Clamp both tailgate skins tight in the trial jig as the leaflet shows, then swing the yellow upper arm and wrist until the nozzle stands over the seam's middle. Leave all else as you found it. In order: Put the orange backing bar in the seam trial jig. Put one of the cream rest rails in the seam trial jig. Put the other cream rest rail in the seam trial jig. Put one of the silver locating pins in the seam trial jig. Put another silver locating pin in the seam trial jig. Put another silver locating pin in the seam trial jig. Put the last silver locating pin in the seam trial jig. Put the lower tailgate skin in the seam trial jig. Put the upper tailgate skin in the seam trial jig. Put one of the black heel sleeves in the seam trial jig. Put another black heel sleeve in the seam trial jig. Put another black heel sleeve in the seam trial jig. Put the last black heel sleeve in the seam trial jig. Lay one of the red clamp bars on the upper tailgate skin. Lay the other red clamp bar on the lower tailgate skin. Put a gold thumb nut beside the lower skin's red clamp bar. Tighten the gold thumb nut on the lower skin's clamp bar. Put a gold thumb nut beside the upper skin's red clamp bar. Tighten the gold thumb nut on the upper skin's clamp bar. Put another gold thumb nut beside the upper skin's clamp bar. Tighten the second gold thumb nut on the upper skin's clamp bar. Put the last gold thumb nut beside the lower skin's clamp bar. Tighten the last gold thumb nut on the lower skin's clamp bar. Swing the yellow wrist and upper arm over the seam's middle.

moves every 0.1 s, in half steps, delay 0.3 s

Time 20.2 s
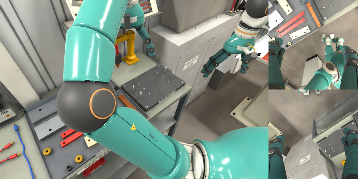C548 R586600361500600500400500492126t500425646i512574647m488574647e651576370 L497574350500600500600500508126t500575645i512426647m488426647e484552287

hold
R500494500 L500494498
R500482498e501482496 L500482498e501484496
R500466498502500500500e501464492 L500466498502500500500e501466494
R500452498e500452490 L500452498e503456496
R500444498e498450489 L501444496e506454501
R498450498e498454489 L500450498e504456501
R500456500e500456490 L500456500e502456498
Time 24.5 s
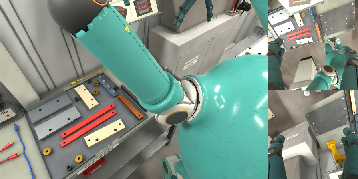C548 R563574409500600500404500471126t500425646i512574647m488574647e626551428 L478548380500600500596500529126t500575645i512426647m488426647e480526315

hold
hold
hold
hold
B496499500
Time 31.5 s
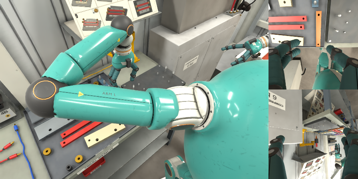C548 R633634430417556502498500400126t500425646i512574647m488574647e714633369 L492626367499600496582503557059t500539646i512463646m488463646e453578307

L517562505504494499500e504578511
L518554501502496498500e505568505
L516534501504496499500e506546503
L510518502e504526501
hold
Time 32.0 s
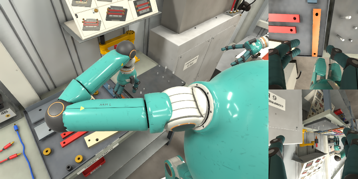C548 R633634430417556502498500400126t500425646i512574647m488574647e714633369 L496645369500600499579501561059t500539646i512463646m488463646e452602310

L500500500
hold
hold
L500502500t500497500i500503500m500503500
L500508502t500488500i500512500m500512500e498486498
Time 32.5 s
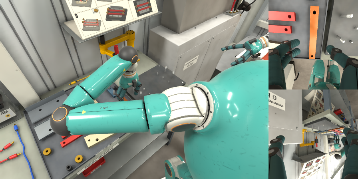C548 R633634430417556502498500400126t500425646i512574647m488574647e714633369 L497648369500600500578500562059t500539646i512463646m488463646e453605311

L500514500t500495499i500503500m500503500e497482495
L500518500t500484496i500512498m500512498e497488495
L500524498t500495500i500505500m500505500e501500496
L498524500
L498528500t500495500i500505500m500505500
L498530498t500481494i500515496m500515496
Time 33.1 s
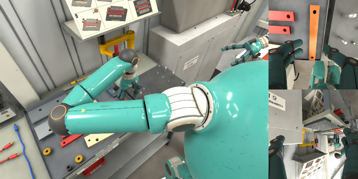C548 R633634430417556501498500400126t500425646i512574647m488574647e714633370 L497651369500600500578500562038t500527644i512472646m488472646e452603310

L498526500t500501500i500500501m500500501
L500524500i500496501m500496501
L500522500i500492502m500492502
L500522500
L500520502t500502501
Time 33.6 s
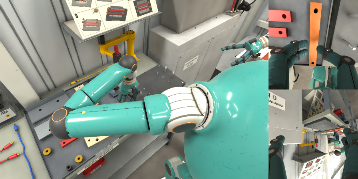C548 R633634430417556502498500400126t500425646i512574647m488574647e714633369 L496659369500600500578500562020t500518643i512481645m488481645e453606308

L500516502
L502514502
L502514500
L500510500
hold
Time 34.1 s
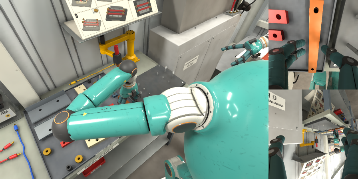C548 R633634430417556502498500400126t500425646i512574647m488574647e714633369 L496664369500600500578500562035t500526646i512475647m488475647e454609308

L500502498
hold
hold
hold
Lt500495500i500505500m500505500
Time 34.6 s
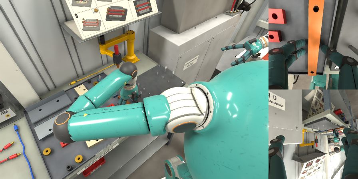C548 R633634430417556502498500400126t500425646i512574647m488574647e714633369 L497666369500600500578500562035t500527646i512475647m488475647e454610307

hold
Lt500495500i500505500m500505500
Lt500495500i500505500m500505500
Lt500495500i500505500m500505500
Lt500499500i500505500m500505500
Li500505500m500505500
Lt500486495i500509497m500509497
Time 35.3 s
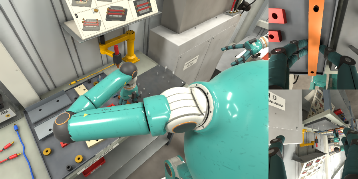C548 R633634430417556502498500400126t500425646i512574647m488574647e714633369 L497666369500600500578500562023t500521646i512481647m488481647e454610307

Lt500473487i500518492m500518492
Lt500464480i500525488m500525488
hold
Li500525488m500525488
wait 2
L500498500
L500494500
L500490500
L502484500
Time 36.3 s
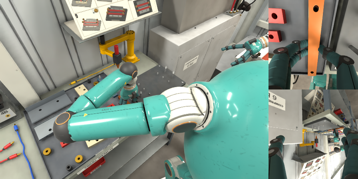C548 R633634430417556502498500400126t500425646i512574647m488574647e714633369 L497666369500600500578500562017t500518645i512484646m488484646e454610308

L502476500
L500470500
L500460502
L500454502
L500454502
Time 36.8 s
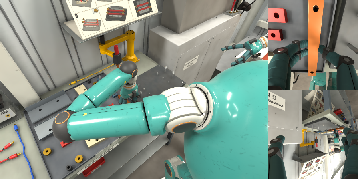C548 R633634430417556502498500400126t500425646i512574647m488574647e714633369 L497662369500600500578500562017t500518645i512484646m488484646e453608308

L500458498
L502462500
L505466505500498500500
L512474512498488500500e499490526
L517484519498474500500e500490536
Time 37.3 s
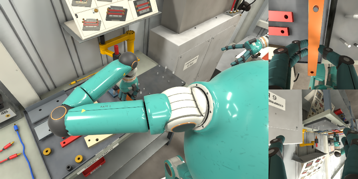C548 R633634430417556502498500400126t500425646i512574647m488574647e714633369 L497652369500600500578500562017t500518645i512484646m488484646e452602309

L522490524500468500500e503504543
L524496524500468500500e504518545
L524494526500468500500e506510546
L523496528500468500500e506502546
L523494528502468500500e509502544
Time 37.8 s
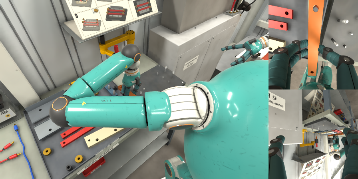C548 R633634431417556502498500400126t500425646i512574647m488574647e714633369 L501648374500600500563500578017t500518645i512484646m488484646e453602319

L526496527500470500500e509504544
L526496527500468500500e509498544
L526496527500468500500e511500542
L526498527500468500500e511500541
L525498529502470500500e511496541
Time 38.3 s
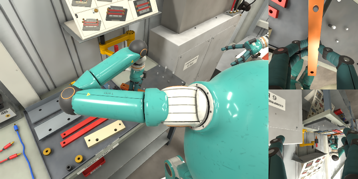C548 R633634430417556502498500400126t500425646i512574647m488574647e714633369 L507648381500600499539501592017t500518645i512484646m488484646e455603332

L526500527502470500500e512500539
L524496526500468498500e512494537
L524494526500468498500e512488535
L524494526500468500500e516496535
L524496526500470500500e518502536
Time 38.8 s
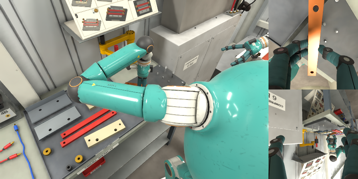C548 R633634431417556502498500400126t500425646i512574647m488574647e714633369 L515648390500600500507500600017t500518645i512484646m488484646e458603343

L523498528500470500500e516496535
L524496526500468500500e514486535
L524492526502468500500e517488533
L524494526502468500500
L522496528500468500500
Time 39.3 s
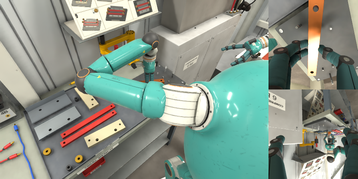C548 R633634431417556502498500400126t500425646i512574647m488574647e714633369 L521648396500600499480501598017t500518645i512484646m488484646e462602353

L522496528500470500500
L524496526500468500500t500467482i500526487m500526487e520494528
L522500524500468500500e516482525
L519504522502472500500e515488521
L513512517500482500500e512504514
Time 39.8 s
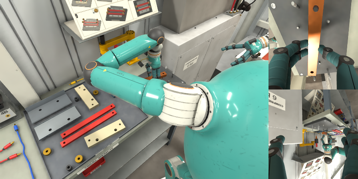C548 R633634431417556502498500400126t500425646i512574647m488574647e714633369 L527648404500600500452500588017t500518645i512484646m488484646e468603361

L508516510e507510507
L503522505e502514500
L502526500e500514498
L502522500e499512496
L502518498e500510498
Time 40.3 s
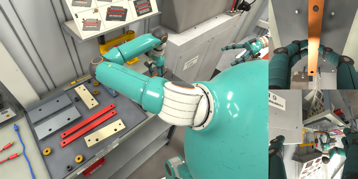C548 R633634431417556502498500400126t500425646i512574647m488574647e714633369 L530652409500600499437500578017t500518645i512484646m488484646e471603365

L502510498e500506498
L502504498e498502498
L500498500e498498500
Le498498500
hold
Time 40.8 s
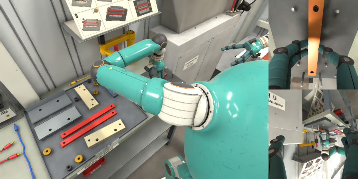C548 R633634431417556502498500400126t500425646i512574647m488574647e714633369 L531658409500600500437500578017t500518645i512484646m488484646e471606364

hold
L502498500
L502500500
L500502498
L498502498
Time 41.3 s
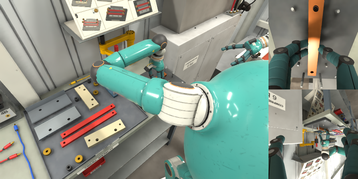C548 R633634430417556502498500400126t500425646i512574647m488574647e714633369 L531658409500600500437500578017t500518645i512484646m488484646e471606364

L500502500
L500502500
L500502500
L500504500
L500504500
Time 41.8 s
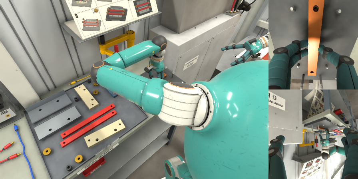C548 R633634430417556502498500400126t500425646i512574647m488574647e714633369 L531660409500600500437500578017t500518645i512484646m488484646e471607364

L500502500
L500502500
L502502500
L502500500
hold
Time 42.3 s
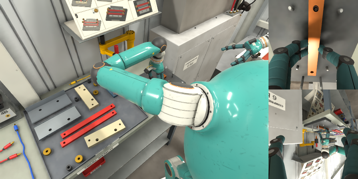C548 R633634431417556502498500400126t500425646i512574647m488574647e714633369 L531662409500600500437500578017t500518645i512484646m488484646e471608364

hold
L500500498
L498502498
hold
L498504498
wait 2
L500506498t500483493i500514495m500514495
Lt500499500i500501500m500501500
L500504498t500501500i500499500m500499500
L498502498t500502500i500497500m500497500
Lt500503500i500496500m500496500
Lt500507500i500491500m500491500
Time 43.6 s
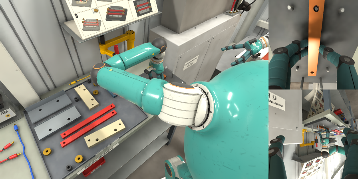C548 R633634430417556502498500400126t500425646i512574647m488574647e714633369 L531662409500600500437500578021t500521646i512482647m488482647e471608363

Lt500510499i500491500m500491500
Lt500506500
hold
hold
L502498502t500504500i500495500m500495500
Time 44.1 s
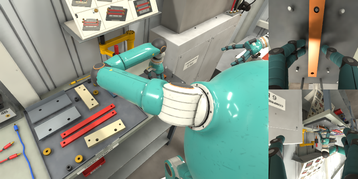C548 R633634430417556502498500400126t500425646i512574647m488574647e714633369 L531663408500600500437500578040t500530645i512473646m488473646e471608363

L502494502t500512500i500487500m500487500
L502488502t500512500
L500480500
L498474498
L497470493m500498500
L492468486
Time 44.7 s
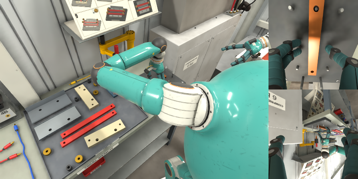C548 R633634430417556502498500400126t500425646i512574647m488574647e714633369 L531661409500600500437500578061t500540646i512462647m488462647e471607364

L485466481
L478466472
L473470467
L467480458500502500500
L462488449502504500500
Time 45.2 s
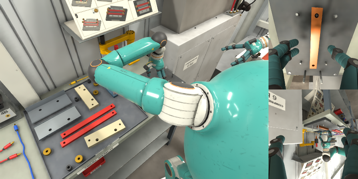C548 R633634430417556502498500400126t500425646i512574647m488574647e714633369 L528652405500600500437500578065t500542646i512460646m488459647e467602361

L457492442
L451496441502504502500
L450496438502504502500
L450496437502504502500
L450500437502504500500
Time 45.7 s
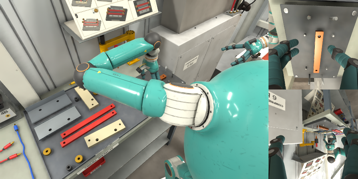C548 R633634430417556502498500400126t500425646i512574647m488574647e714633369 L517648390499600502440498580065t500542646i512460646m488459647e458596344

L451504441500504500500
L465502457500504502500
R500500500 L480500474
L485500481
L485500483500500500500
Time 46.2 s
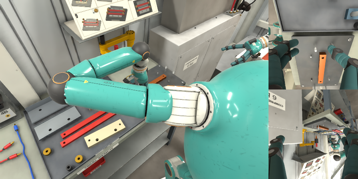C548 R633634430417556502498500400126t500425646i512574647m488574647e714633369 L505648375498600503442496582065t500542646i512460646m488459647e452583321

L487500483502502500500e500494467
L489500484e497522469
L487500481e495540469
L485498483500502500500e497546469
L481502480500500500500e500532465
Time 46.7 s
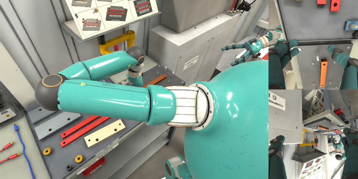C548 R633635430417556501498500400126t500425646i512574647m488574647e714633370 L501648369498600504444495583065t500542646i512460646m488459647e452581312

L479502480e505468460
L483498483e514410468
L489502484502502502500e512436476
L489504484e507488473
L481498478502502500500e501524458
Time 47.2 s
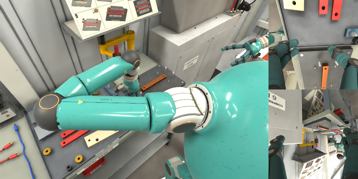C548 R633634430417556502498500400126t500425646i512574647m488574647e714633369 L497647365498600505444495583065t500542646i512460646m488459647e453578302

L477502472500502500500e501536447
L477500470e507512446
L475502467500502502500e513492449
L475500469e515478448
L473504467502502502500e519472449
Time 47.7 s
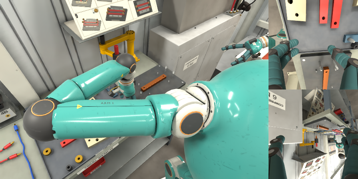C548 R633635430417556501498500400126t500425646i512574647m488574647e714633369 L491648358497600506446494584065t500542646i512460646m488459647e455580291

L471504467502502502500e521472449
L471506467e521484449
L472510465e519508449
L471514467500502500500e517520450
L473518469e518524456
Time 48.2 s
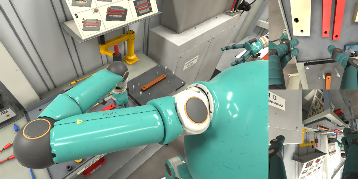C548 R633634430417556502498500400126t500425646i512574647m488574647e714633369 L485649350496600507447492585065t500542646i512460646m488459647e460575276

L475520469e519532459
L475520469e519532459
L475516471e520520465
L476516474
L478516474
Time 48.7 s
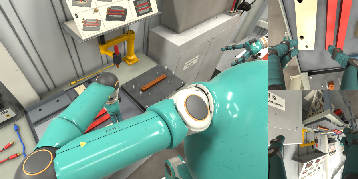C548 R633634430417556502498500400126t500425646i512574647m488574647e714633369 L477653340496600507448492585065t500542646i512460646m488459647e465582263

L478514476
L483512481
L490508490
L497504495
hold
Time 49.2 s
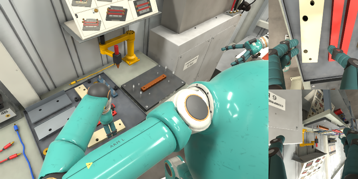C548 R633634430417556502498500400126t500425646i512574647m488574647e714633369 L471657333496600507448492585065t500542646i512460646m488459647e470584256

L500500500
hold
Lt500498500i500501500m500502500
L500502500t500496500i500503500m500503500
L500504500t500499500i500501500m500501500
L500508500m500501500
L498514500498500500500t500501500
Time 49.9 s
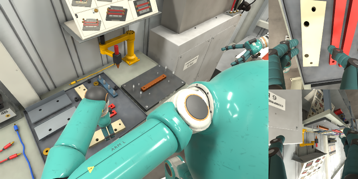C548 R633634430417556502498500400126t500425646i512574647m488574647e714633369 L470658333496600507448492585064t500541646i512460646m488460647e471584255

L498518500
L500520500
L500518498500498502500
L498516498
L498512498500500500500
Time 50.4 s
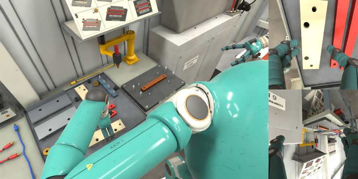C548 R633634430417556502498500400126t500425646i512574647m488574647e714633369 L470662333496600506448493585062t500540646i512461646m488461647e470585257

L500510498
L500508500
L500506500
hold
hold
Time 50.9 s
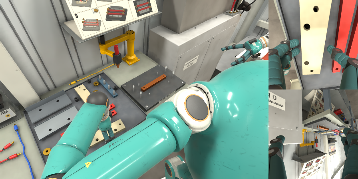C548 R633634430417556502498500400126t500425646i512574647m488574647e714633369 L470665332496600506448493585062t500540646i512461646m488461647e469585257

Lt500498500i500502500m500502500
Lt500495500i500505500m500505500
hold
Lt500495500i500505500m500505500
Lt500495500i500505500m500505500
Lt500495500i500505500m500505500
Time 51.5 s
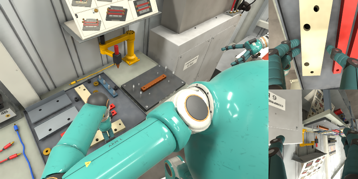C548 R633634430417556502498500400126t500425646i512574647m488574647e714633369 L470666332496600506447493585055t500537646i512464647m488464647e469586257

Lt500498500i500501500m500501500
Lt500495499i500503500m500504500
Lt500488497i500508498m500508498
Lt500482495i500513497m500513497
Lm500513497
Li500514497m500514497
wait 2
L500498502
L500494502
L500490500
L502486498
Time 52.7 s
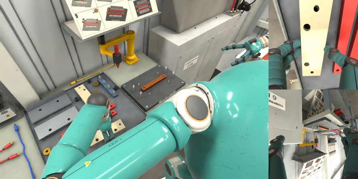C548 R633634430417556502498500400126t500425646i512574647m488574647e714633369 L470666332496600506447493585047t500532645i512468646m488468646e469585257

L502482500
L503476505e500490502
L507470507
L506464511
L504458515
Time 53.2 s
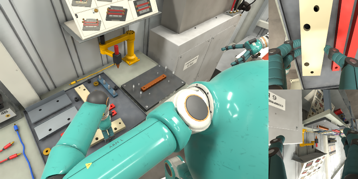C548 R633634430417556502498500400126t500425646i512574647m488574647e714633369 L470662333496600506447493585047t500532645i512468646m488468646e470584257

L505456517
L510458522
L518466527
L529476533500498500500
L536486539502498500500
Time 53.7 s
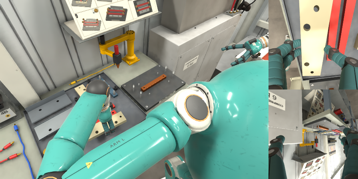C548 R633634430417556502498500400126t500425646i512574647m488574647e714633369 L472652336496600506447493585047t500532645i512468646m488468646e468583260

L535492534502498500500
L528494527502498502500e485456542
L525496523502498502500e492426543
L526498525502498500500e495422550
L529498529e492450556
